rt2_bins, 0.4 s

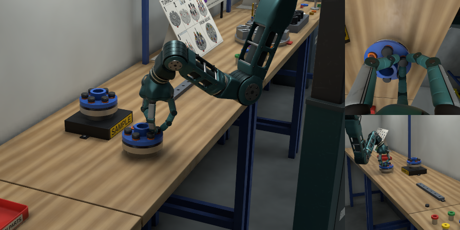R 300 311 78, 0 1 -100, -99 15 0, 19, tips 0 -16 152, 15 9 152, -17 10 151. Base. Camera -645 1513 760, 55 -74 -39, -80 -60 1

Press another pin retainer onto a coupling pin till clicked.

0 128 128 132 128 128 128 220 128 128 128 128 128 128 128 128 128 128 128 128
